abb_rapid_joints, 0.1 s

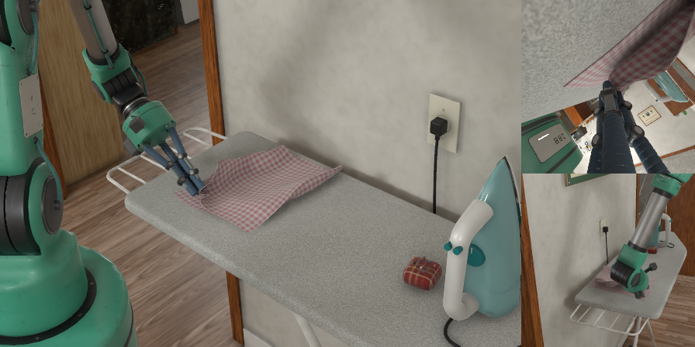R joints -40 19 50 86 -40 74 -20, 499 160 913, -2 -82 -58, 100 -3 0, 7. Torso joints 152. Camera -362 -940 1845, 58 61 -55, 70 -71 -6
MoveAbsJ [-40.2,18.6,49.6,86.0,-39.5,73.6,-19.8], vmax, fine, tool0;
g_MoveTo 7.1;
Set_torso [152.4];

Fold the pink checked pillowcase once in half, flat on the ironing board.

MoveAbsJ [-40.4,18.0,49.3,86.4,-39.3,74.1,-20.0], vmax, fine, tool0;
g_MoveTo 36.2;
